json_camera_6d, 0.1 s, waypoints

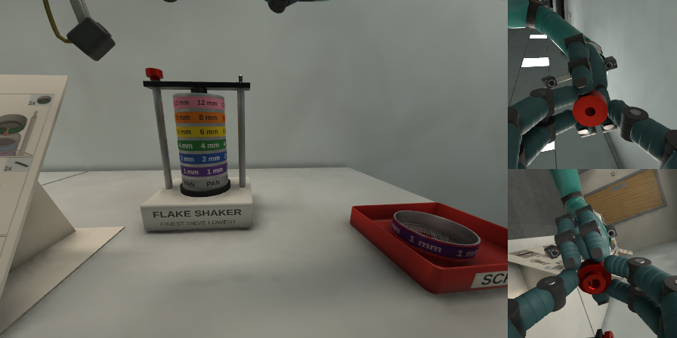R -24 -212 162, -93 25 -25, -27 -96 2, 21, tips 0 -19 145, 12 18 146, -12 19 146. L -44 -207 160, 92 -27 28, -34 -22 91, 23, tips 0 20 146, 12 -20 146, -12 -20 147. Base. Head -16 14. Camera 199, 0 -97 -25
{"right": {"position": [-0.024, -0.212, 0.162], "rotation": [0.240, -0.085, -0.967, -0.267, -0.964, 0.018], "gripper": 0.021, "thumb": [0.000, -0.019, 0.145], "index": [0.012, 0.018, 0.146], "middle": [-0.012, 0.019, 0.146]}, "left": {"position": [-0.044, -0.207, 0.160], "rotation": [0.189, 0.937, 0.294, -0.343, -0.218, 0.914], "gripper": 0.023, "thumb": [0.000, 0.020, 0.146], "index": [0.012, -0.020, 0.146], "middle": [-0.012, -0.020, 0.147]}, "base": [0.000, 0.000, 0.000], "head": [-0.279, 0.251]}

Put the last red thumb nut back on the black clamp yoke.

{"right": {"position": [-0.024, -0.213, 0.162], "rotation": [0.240, -0.085, -0.967, -0.266, -0.964, 0.019], "gripper": 0.006, "thumb": [0.000, -0.009, 0.141], "index": [0.012, 0.009, 0.143], "middle": [-0.012, 0.009, 0.143]}, "left": {"position": [-0.044, -0.208, 0.159], "rotation": [0.187, 0.940, 0.286, -0.343, -0.211, 0.915], "gripper": 0.007, "thumb": [0.000, 0.008, 0.141], "index": [0.012, -0.011, 0.144], "middle": [-0.012, -0.011, 0.144]}, "base": [-0.001, 0.001, -0.001], "head": [-0.277, 0.251]}
